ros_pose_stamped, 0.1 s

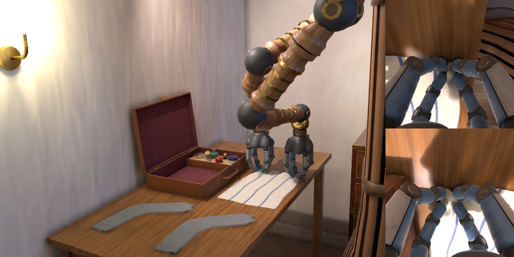R 445 -249 798, -3 0 -100, -66 75 2, 25, tips 0 -22 178, 21 0 179, 1 22 179, -22 -1 178. L 265 -221 798, 3 0 -100, -80 -59 -2, 22, tips 0 19 179, 20 0 179, 0 -22 179, -20 1 179. Base. Camera -35 1590 1484, 40 -88 -25, -92 -40 -5
right_pose: {position: {x: 0.4446, y: -0.2486, z: 0.7983}, orientation: {x: 0.355, y: -0.935, z: -0.006, w: 0.012}}
right_gripper: {position: 0.0248}
right_thumb: {thumb_x: 0.0000, thumb_y: -0.0224, thumb_z: 0.1785}
right_index: {index_x: 0.0209, index_y: -0.0003, index_z: 0.1789}
right_middle: {middle_x: 0.0006, middle_y: 0.0221, middle_z: 0.1787}
right_ring: {ring_x: -0.0225, ring_y: -0.0006, ring_z: 0.1781}
left_pose: {position: {x: 0.2649, y: -0.2213, z: 0.7985}, orientation: {x: -0.893, y: 0.451, z: -0.013, w: 0.004}}
left_gripper: {position: 0.0221}
left_thumb: {thumb_x: 0.0000, thumb_y: 0.0193, thumb_z: 0.1787}
left_index: {index_x: 0.0205, index_y: 0.0003, index_z: 0.1793}
left_middle: {middle_x: 0.0002, middle_y: -0.0224, middle_z: 0.1789}
left_ring: {ring_x: -0.0205, ring_y: 0.0008, ring_z: 0.1787}
base: {forward: 0.0000, left: 0.0000, turn_left: 0.000}

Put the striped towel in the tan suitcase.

right_pose: {position: {x: 0.4418, y: -0.2449, z: 0.7967}, orientation: {x: 0.354, y: -0.935, z: -0.012, w: 0.020}}
right_gripper: {position: 0.0168}
right_thumb: {thumb_x: 0.0000, thumb_y: -0.0184, thumb_z: 0.1785}
right_index: {index_x: 0.0165, index_y: -0.0003, index_z: 0.1791}
right_middle: {middle_x: -0.0004, middle_y: 0.0171, middle_z: 0.1787}
right_ring: {ring_x: -0.0195, ring_y: 0.0004, ring_z: 0.1791}
left_pose: {position: {x: 0.2684, y: -0.2183, z: 0.7970}, orientation: {x: -0.892, y: 0.451, z: -0.020, w: 0.007}}
left_gripper: {position: 0.0131}
left_thumb: {thumb_x: 0.0000, thumb_y: 0.0143, thumb_z: 0.1787}
left_index: {index_x: 0.0145, index_y: 0.0003, index_z: 0.1783}
left_middle: {middle_x: 0.0002, middle_y: -0.0174, middle_z: 0.1788}
left_ring: {ring_x: -0.0155, ring_y: -0.0003, ring_z: 0.1787}
base: {forward: -0.0001, left: -0.0001, turn_left: 0.000}
